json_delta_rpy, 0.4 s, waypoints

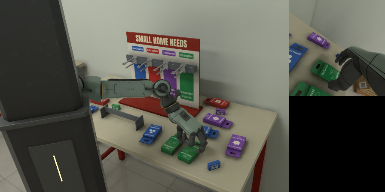R -34 -487 820, 0 1 -100, -78 -62 0, 72, tips 20 11 149, 31 101 150, 8 102 150, -13 48 80. Base. Camera -857 -204 1522, 87 -12 -47, -18 -98 -9

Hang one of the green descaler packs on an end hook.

{"arm": {"position": {"x": -0.2, "y": 0.8, "z": -42.5}, "rotation": {"roll": -0.6, "pitch": 0.1, "yaw": 0.9}, "grip": 0.63, "thumb": {"thumb_x": 0.1, "thumb_y": 0.0, "thumb_z": 0.0}, "index": {"index_x": 0.0, "index_y": 0.2, "index_z": 0.0}, "middle": {"middle_x": 0.0, "middle_y": 0.2, "middle_z": 0.0}, "ring": {"ring_x": 0.0, "ring_y": 0.3, "ring_z": -0.3}}}
